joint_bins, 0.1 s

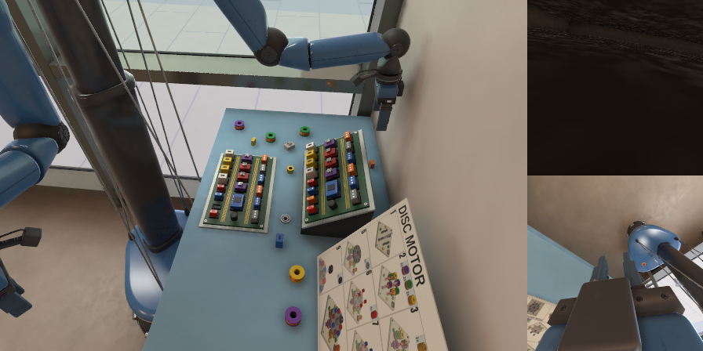R joints 40 -5 117 0 -112 50, 323 -418 188, 0 0 -100, -100 1 0, 30. L joints 38 28 72 0 -95 -3, 507 551 187, 7 5 -100, 58 -82 0, 94. Torso joints 827. Base. Camera 817 -278 761, -49 50 -72, 72 70 0

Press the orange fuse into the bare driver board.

128 128 128 128 128 128 81 129 130 121 128 133 127 255 128 128 128 128
